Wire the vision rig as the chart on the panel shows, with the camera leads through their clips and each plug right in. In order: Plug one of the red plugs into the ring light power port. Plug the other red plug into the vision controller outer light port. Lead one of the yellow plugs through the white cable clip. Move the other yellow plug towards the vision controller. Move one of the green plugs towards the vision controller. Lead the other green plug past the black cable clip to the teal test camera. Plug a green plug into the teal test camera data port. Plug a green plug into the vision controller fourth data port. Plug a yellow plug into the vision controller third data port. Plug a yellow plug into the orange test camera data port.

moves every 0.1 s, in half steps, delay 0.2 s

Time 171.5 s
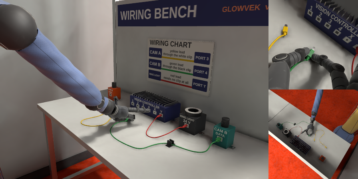C517 R491627533538555575592472474065t500479677i515627655m485505672e416502401

Rt500509495
hold
hold
hold
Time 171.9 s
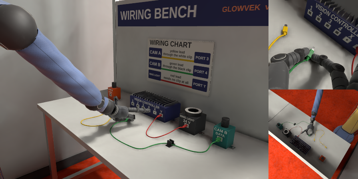C517 R491627533538555575592472474065t500478675i515627655m485504672e416502401

R498496501
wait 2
Rt500500502
Rt500500503
Rt500502503
Rt500507501m500487491
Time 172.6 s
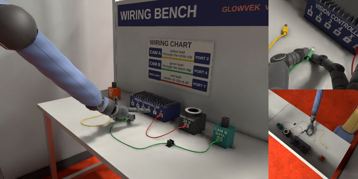C517 R491627533538555575592472474067t500476677i515627655m485502671e416502401

Rt500511498
R496500501t500513494m500487491
hold
hold
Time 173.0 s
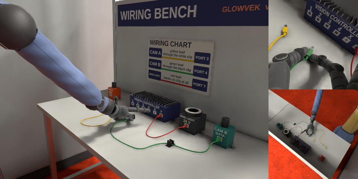C517 R491626533538554575592472474066t500475680i515627655m485501670e416502401

hold
hold
R496496501
R496492501
R498484501497500497500
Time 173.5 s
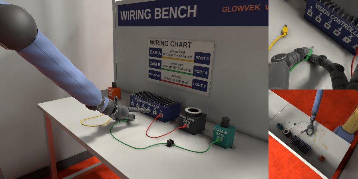C517 R491626533538555575592472474066t500476678i515627655m485501669e416502401

R499474502493502492500
R502468508484504480500
R508468512473506466500
R511474518459508454500
